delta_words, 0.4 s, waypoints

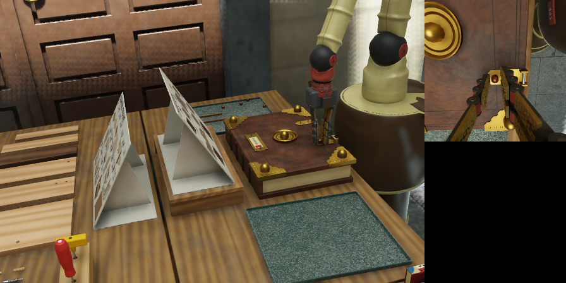R 310 750 1417, 0 100 0, 98 0 22, 20. Base. Camera 1720, -3 46 89, 100 7 0

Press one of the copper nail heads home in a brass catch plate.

R left 1 up 5 near 1 tipaway 0 B500500500
